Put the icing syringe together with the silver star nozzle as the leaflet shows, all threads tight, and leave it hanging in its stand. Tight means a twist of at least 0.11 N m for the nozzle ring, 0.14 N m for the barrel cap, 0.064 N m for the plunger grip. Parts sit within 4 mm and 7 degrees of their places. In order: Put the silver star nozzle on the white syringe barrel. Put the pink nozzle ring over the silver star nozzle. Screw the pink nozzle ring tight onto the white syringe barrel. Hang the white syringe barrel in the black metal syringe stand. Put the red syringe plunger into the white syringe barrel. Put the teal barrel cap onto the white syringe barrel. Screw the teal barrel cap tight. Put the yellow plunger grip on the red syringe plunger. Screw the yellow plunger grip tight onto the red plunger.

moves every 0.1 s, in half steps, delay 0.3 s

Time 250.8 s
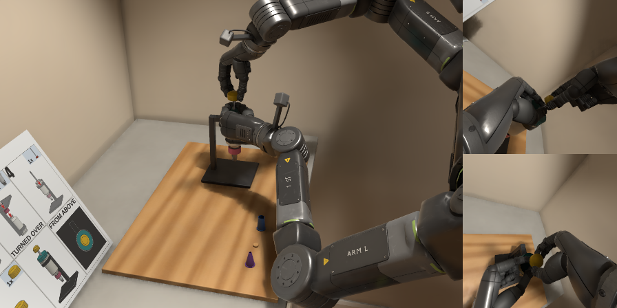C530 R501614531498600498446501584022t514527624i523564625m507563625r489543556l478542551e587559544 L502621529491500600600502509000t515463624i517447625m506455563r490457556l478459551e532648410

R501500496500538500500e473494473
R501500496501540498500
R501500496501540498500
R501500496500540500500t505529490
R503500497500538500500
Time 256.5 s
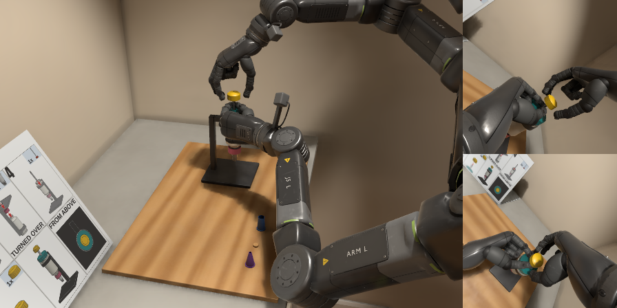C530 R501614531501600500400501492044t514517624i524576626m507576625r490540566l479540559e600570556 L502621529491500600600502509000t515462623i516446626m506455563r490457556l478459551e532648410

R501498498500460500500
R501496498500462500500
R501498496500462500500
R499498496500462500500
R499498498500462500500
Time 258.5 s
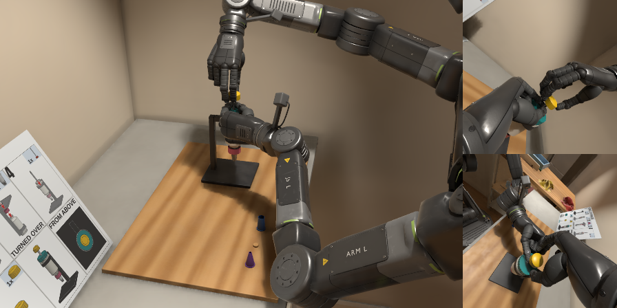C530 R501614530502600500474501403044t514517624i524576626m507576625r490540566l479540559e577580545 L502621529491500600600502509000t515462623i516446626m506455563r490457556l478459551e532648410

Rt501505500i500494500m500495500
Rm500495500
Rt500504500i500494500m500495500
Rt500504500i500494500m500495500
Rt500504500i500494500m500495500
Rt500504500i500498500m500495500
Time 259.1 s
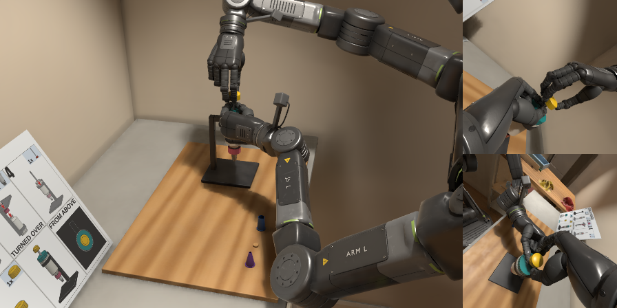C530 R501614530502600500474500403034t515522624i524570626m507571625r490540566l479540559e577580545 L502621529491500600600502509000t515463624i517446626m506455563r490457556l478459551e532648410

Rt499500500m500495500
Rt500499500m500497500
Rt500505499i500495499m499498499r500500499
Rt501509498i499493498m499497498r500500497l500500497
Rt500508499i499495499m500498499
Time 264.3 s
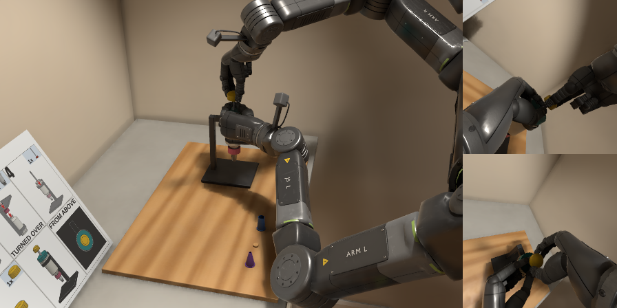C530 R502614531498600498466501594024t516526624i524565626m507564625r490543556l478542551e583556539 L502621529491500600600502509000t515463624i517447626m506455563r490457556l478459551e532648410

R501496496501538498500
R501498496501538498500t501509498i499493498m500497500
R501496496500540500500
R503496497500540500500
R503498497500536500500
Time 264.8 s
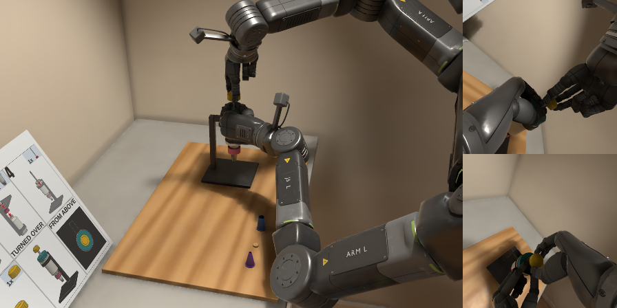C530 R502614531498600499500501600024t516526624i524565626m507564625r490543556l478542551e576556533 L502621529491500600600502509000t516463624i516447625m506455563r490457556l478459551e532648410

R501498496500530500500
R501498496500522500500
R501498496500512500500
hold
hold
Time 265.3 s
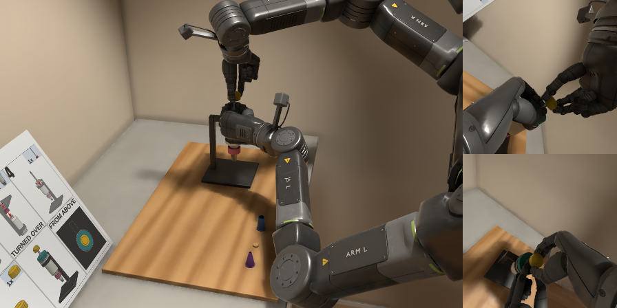C530 R502614531498600500531501595024t516526624i524565626m507564626r490543556l478542551e571559528 L502621529491500600600502509000t516463624i516447626m506455563r490457556l478459551e532648410

R501498498500500500500t501507499i499495499m500498499
Rt500502500i500498500m500499500
Rt500499500i500501500m500501500
Rt500499500i500501500m500502500
Rt500498500i500502500m500502500
Rt500498500i500502500m500503500
Rt500495500i500507500m500507500r500499501l500499501
Rt500493500i500509500m500509500r500499502l500500503
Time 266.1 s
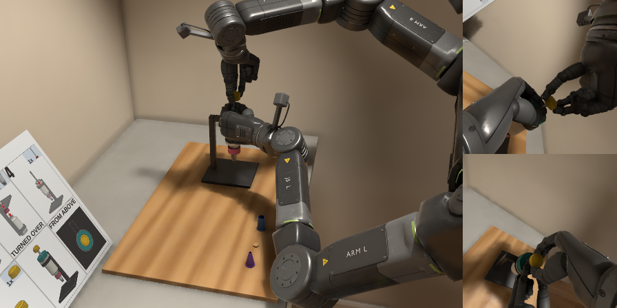C530 R502614531498600500534501594028t515524624i524567626m507566626r490543556l478542551e570559527 L502621529491500600600502509000t516463624i516447626m506455563r490457556l478459551e532648410

Rt500496500i500507500r500498506l500499504
Ri500503499r500499504l501499503
Rr501497504l501498505
Rr501498503
Rr500499503l501499503
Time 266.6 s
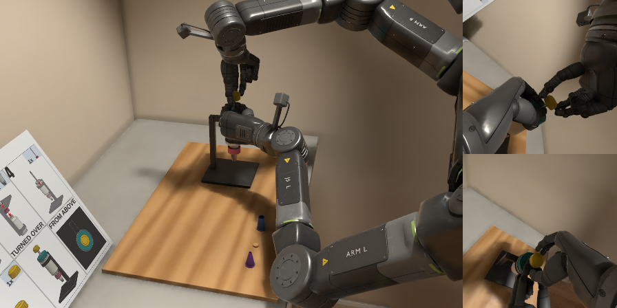C530 R502614531498600500534501594043t515518624i524576626m507576626r490541561l478540555e570559527 L502621529491500600600502509000t516463624i516447626m506455563r490457556l478459551e532648410

Rl501500502
hold
Rr500501501
Rr500501501
Rr500501501
R502496499500492500500r500500501
R502496499500484500500r500500501
R501496498500474500500e517488512
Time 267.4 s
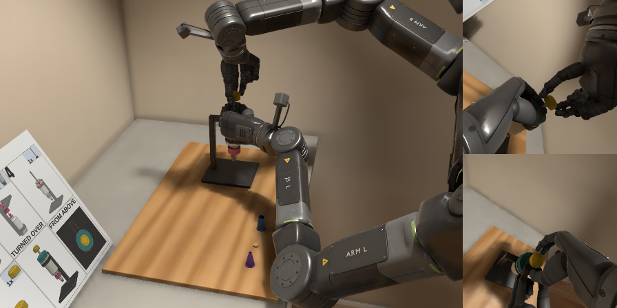C530 R502614531498600500534501594043t515518624i524576625m507576626r490540565l479539560e570559527 L502621529491500600600502509000t516463624i516447626m506455563r490457556l478459551e532648410

R501498498501466498500
R501498498501460498500
R501498498500460500500
R501496496500462500500
R501498496500462500500 Lt503474489
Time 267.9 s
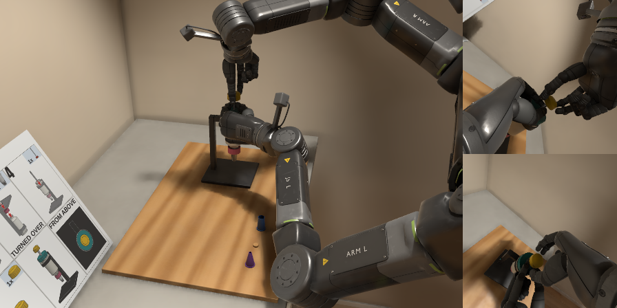C530 R502614531499600499510501599043t515518624i524576625m507576626r490540566l479539560e574557531 L502621529491500600600502509000t516463624i516447626m506455563r490457556l478459551e532648410

R501498498500462500500e527496523
R501498498500462500500
R501498496500462500500
R503496497500462500500
R502496499500460500500
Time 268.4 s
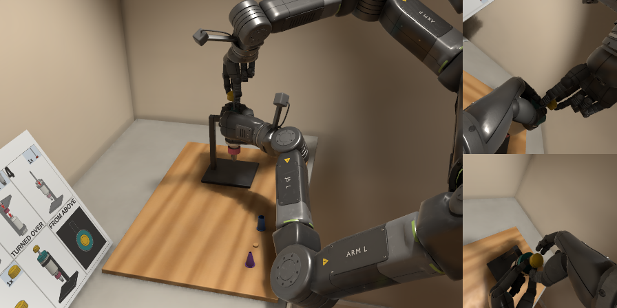C530 R502614531500600499475501597043t515518624i524576625m507576626r490540566l479539560e581556537 L502621529491500600600502509000t515463624i516447625m506455563r490457556l478459551e532648410

R501496498500460500500
R501498498500462500500e527502521
R501498498500462500500
R501496498500462500500
R501498496500462500500
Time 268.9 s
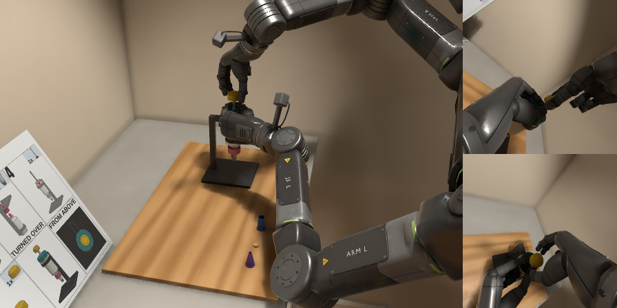C530 R502614531500600499443501582043t515518624i524576625m507576626r490540566l479539560e588557544 L502621529491500600600502509000t515463624i516447625m506455563r490457556l478459551e532648410

R503498497499462502500
R502498499499460502500
R501498498500462500500
R499496498500462500500
R499496498500462500500e517512513
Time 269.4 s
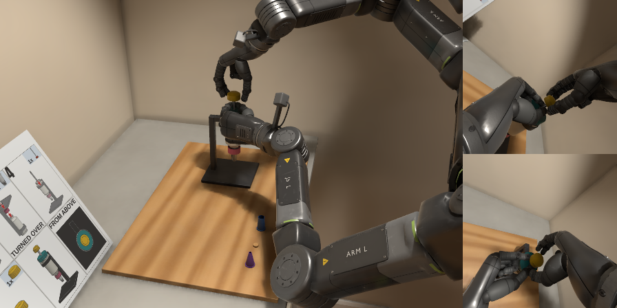C530 R502614531500600499418501558043t515518624i524576625m507576626r490540566l479539560e595561550 L502621529491500600600502509000t515463624i516447625m506455563r490457556l478459551e532648410

R501498498500462500500
R501496498500462500500
R501498498500462500500
R501498498500460500500
R501498498500460500500
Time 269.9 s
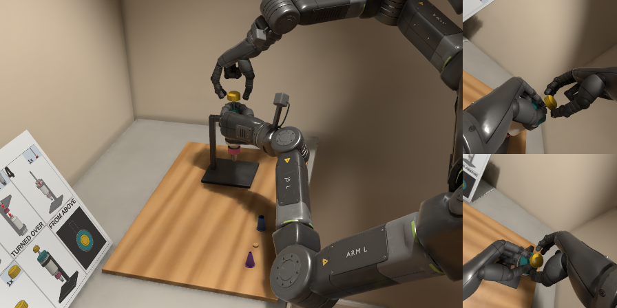C530 R501614531501600500404501527043t515518624i524576625m507576626r490540566l479539560e598564553 L502621529491500600600502509000t515463624i516447625m506455563r490457556l478459551e532648410

R501496496500462500500
R501496496500462500500e503512505
R501498496500462500500
R501498498500460500500
R501498498498460499500
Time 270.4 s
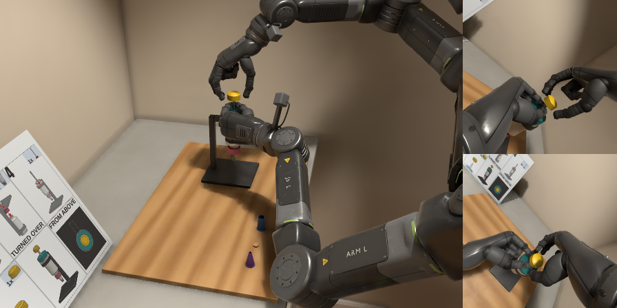C530 R501614531501600500400501492043t515518624i524576625m507576626r490540566l479539560e600569556 L502621529491500600600502509000t515463624i516447625m506455563r490457556l478459551e532648410

R501496498498462499500
R501496498500462500500
R501496496500462500500
R501498496500462500500
R501498498500462500500
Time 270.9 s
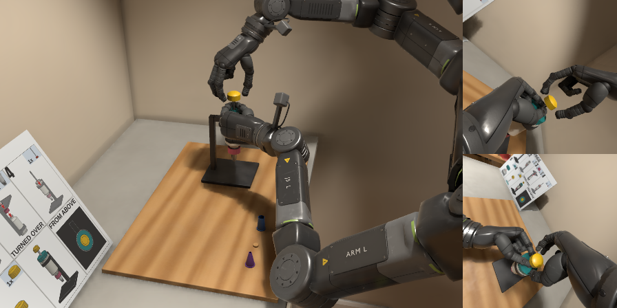C530 R501614531502600500409501458043t515518624i524576625m507576626r490540566l479539560e597574556 L502621529491500600600502509000t515463624i516447625m506455563r490457556l478459551e532648410

R501498498500460500500e476508489
R501498496500460500500
R501496496500460500500
R501500496500462500500
R501498498500462500500
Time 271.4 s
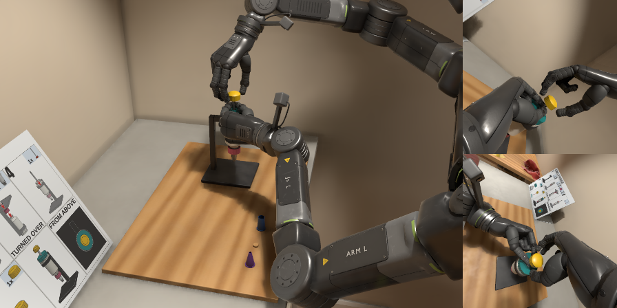C530 R501614530502600500429501429043t515518624i524576625m507576626r490540566l479539560e591577554 L502621529491500600600502509000t515463624i516447625m506455563r490457556l478459551e533647410

R501498498500462500500
R501496498500460500500
R501496498501462498500
R501498496501470498500
R501498496500478500500
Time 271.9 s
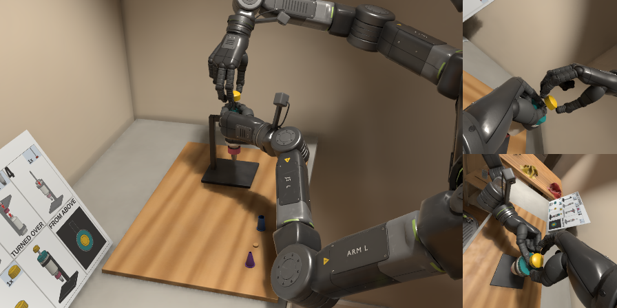C530 R501614530501600500458501409043t515518624i524576625m507576626r490540566l479539560e583580549 L502621529491500600600502509000t515463624i516447625m506455563r490457556l478459551e533648410

R502498499500488500500
hold
hold
hold
Rt500505500i500495500m500494499
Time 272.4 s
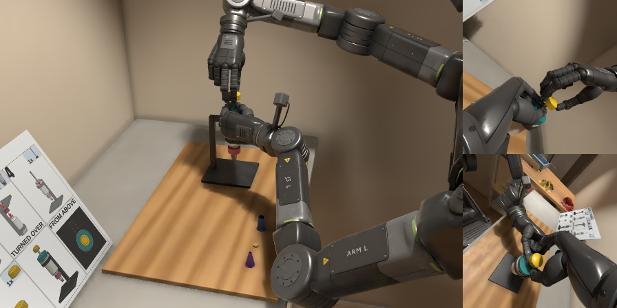C530 R501614530502600500474500403043t515518624i524576625m507576626r490540566l479539560e577580545 L502621529491500600600502509000t515463624i516447625m506455563r490457556l478459551e533648410

hold
Rt500505500m500494500
Rt500504500i500496500m500495500
Rt500504500i500496500m500495500
Rt500504500i500496500m500495500
Rt500505500i500496500m499500500
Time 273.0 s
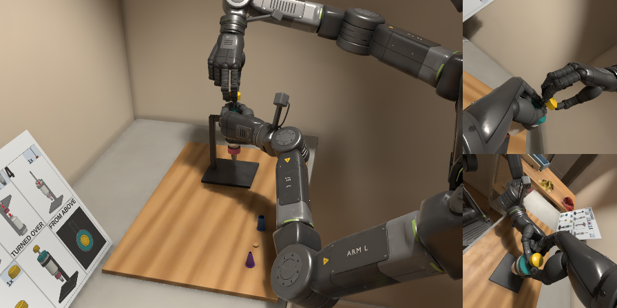C530 R501614530502600500474501403031t515523624i524571625m507569625r490540566l479539560e577580545 L502621529491500600600502509000t515463624i516447625m506455563r490457556l478459551e533648410

Rt499500500i499495500
Rt500504499i499499500m500497499
Rt501508498i499497499m500495498r500500497l500500498
Rt501506499i500499499m500496499l500500497
Ri500498499r500500497
Rt500506498r500500497l501500497
hold
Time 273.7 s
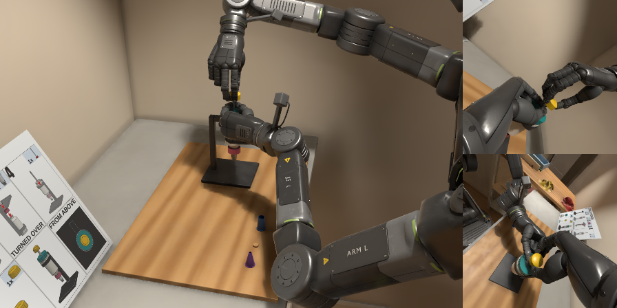C530 R501614530502600500474501403026t515526624i524567625m506566625r490540565l479539559e577580545 L502621529491500600600502509000t515463624i516447625m506455563r490457556l478459551e533648410

Rt500506499r500501498l500501498
R501496496500504500500
R501498496500512500500
R501498496500522500500r500501498l500501498e522494517
R501498498500532500500
R502498499500536500500
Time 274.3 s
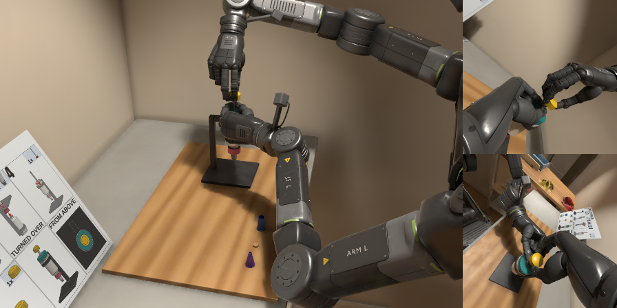C530 R501614530502600500472501404026t515526624i524568625m506566625r490540560l479540555e578580546 L502621529491500600600502509000t515463624i516447625m506455563r490457556l478459551e533648410

R501496498500538500500
R503498497500538500500 Lt502474488
R503498497499538502500
R503498497501540502500
R501498498500540500500
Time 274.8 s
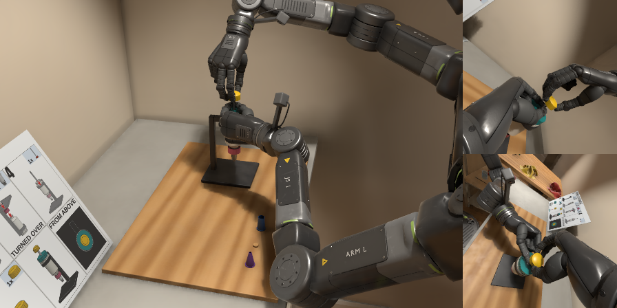C530 R501614531503600499445501416025t515527624i524567625m506566625r490541559l478541553e587579552 L502621529491500600600502509000t515463624i516446626m506455563r490457556l478459551e532648410

R501498498500538500500e528482511
R501498496500538500500
R501498496500538500500t502505499
R501498496500538500500
R501498496500538500500
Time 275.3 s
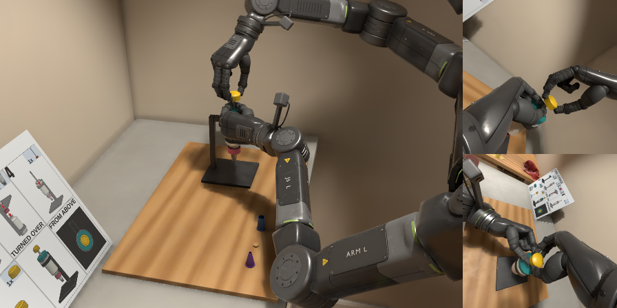C530 R501614531502600499420501440025t515527624i524567625m506566625r490541559l478541553e595576555 L502621529491500600600502509000t515463624i516446626m506455563r490457556l478459551e532648410

R501498496500538500500
R501498496500540500500
R501496496502540501500t502507498i499497499m500497499r499501500
R503496497502540501500r499501499
R501496498500538500500t502508498l500500499
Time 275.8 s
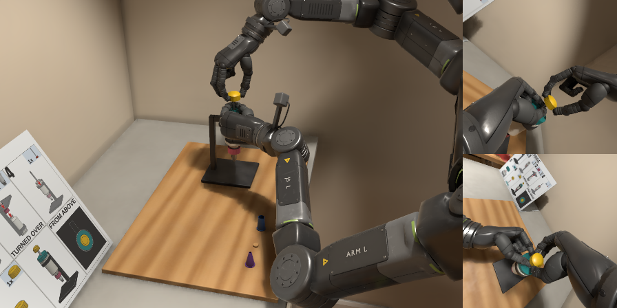C530 R501614531502600498404501471025t515526624i524567625m506566625r490541559l478541553e599572556 L502621529491500600600502509000t515463624i516446626m506455563r490457556l478459551e532648410

R501496498500538500500t501505499i500498500e500476492
R501496496500538500500
R501496496500538500500i500497500l501500501
R501498496500540500500
R501498496500540500500
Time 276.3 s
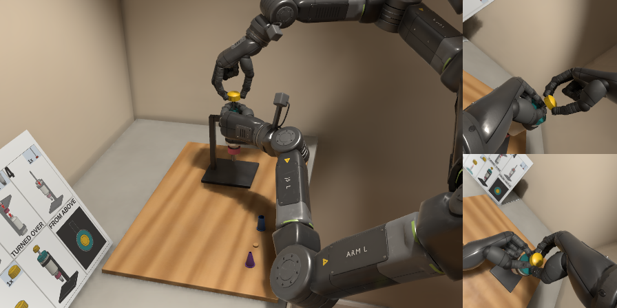C530 R501614531501600498400501506025t516527624i524568625m506566625r490542558l478541552e600567555 L502621529491500600600502509000t515463624i516446626m506455563r490457556l478459551e532648410

R501498496500540500500
R501496496502538501500e482478482
R503496497502538501500
R503496497500538500500t501507499
R502498499501540498500t501506499
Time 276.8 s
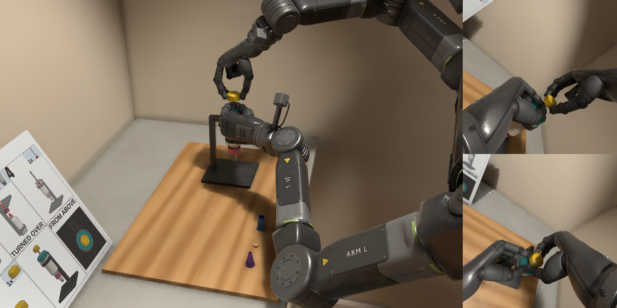C530 R501614531500600497408501540025t515526624i524567625m506566625r490542558l479541553e597562552 L502621529491500600600502509000t515463624i516446626m506455563r490457556l478459551e532648410

R501496498501540498500e476480476
R501496496500538500500t501505499
R501498496500538500500
R502498499500538500500
R501498498501538498500
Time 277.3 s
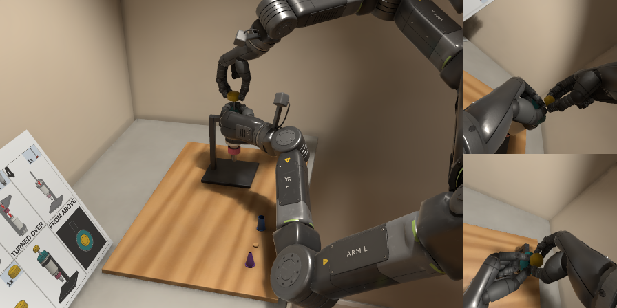C530 R501614531499600498428501569025t515527624i524567625m506566625r490542558l479541553e592557547 L502621529491500600600502509000t515463624i516446626m506455563r490457556l478459551e532648410

R501498498501538498500
R501496496502538501500
R501496496502540501500e471490470
R501496496500540500500
R501498496500540500500
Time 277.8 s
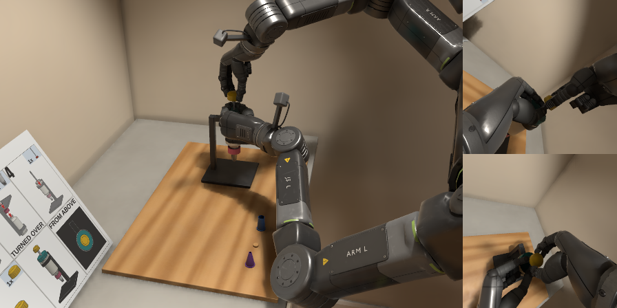C530 R502614531499600498456501590025t516526624i524567625m506566625r490542558l479541553e585556541 L502621529491500600600502509000t515463624i516446626m506455563r490457556l478459551e532648410

R501498498500538500500
R501498498501538498500
R501496496501538498500
R501496496500538500500e473500471
R501496496500538500500
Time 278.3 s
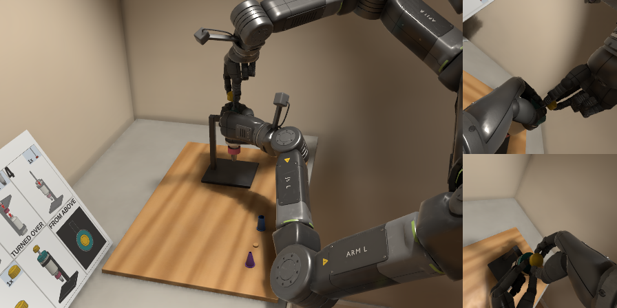C530 R502614531498600499490501599025t516526624i524567625m506565625r490542558l479541553e578555534 L502621529491500600600502509000t515463624i516446626m506455563r490457556l478459551e532648411

R503496497502538501500
R503498497500534500500
R502498499500528500500
R501498498500518500500
hold
